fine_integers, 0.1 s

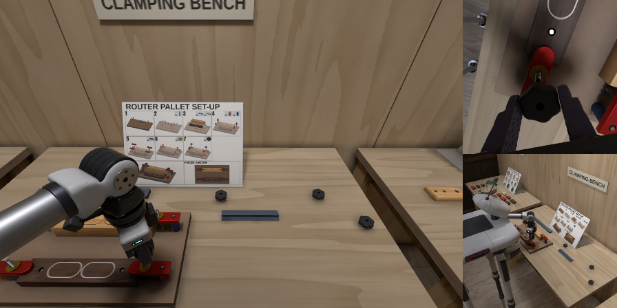R 519 190 128, 0 1 -100, 85 53 0, 40. Base. Head 0 37. Camera 257 0 581, 80 0 -60, 0 -100 0
51918,18994,12784,-15271,-27425,-94,3992,0,0,0,-4,6397

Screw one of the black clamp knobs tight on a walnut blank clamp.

51597,19945,12088,-15286,-27467,-119,70,-3,-2,0,-16,6396
